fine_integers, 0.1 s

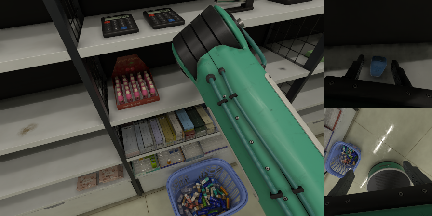R 613 29 849, 0 0 -100, 0 -100 0, 110. L 784 636 843, 80 42 -43, 46 -89 0, 60. Camera 29 471 1234, 61 39 -69, 48 -88 -7
61326,2931,84946,31397,12,-31,11000,78375,63589,84345,-23863,-5849,-15140,6039

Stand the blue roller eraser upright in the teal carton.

61318,2933,84944,31411,15,-14,11000,78365,63517,84366,-23846,-5840,-15151,2439
